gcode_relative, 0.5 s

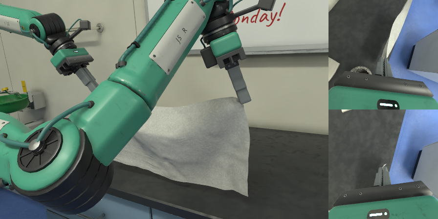R 394 -792 1108, 13 -30 -94, -91 -40 0, 1. L 406 -379 1109, 13 -57 -81, -97 -24 1, 2. Camera -113 -935 1228, 81 52 -26, 52 -85 -8

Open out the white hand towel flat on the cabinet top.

T1 G91 G1 X0.0 Y0.0 Z0.0 A0.0 B0.0 C0.0 S0.0
T2 G91 G1 X0.0 Y0.0 Z0.0 A0.0 B0.0 C0.0 S0.1
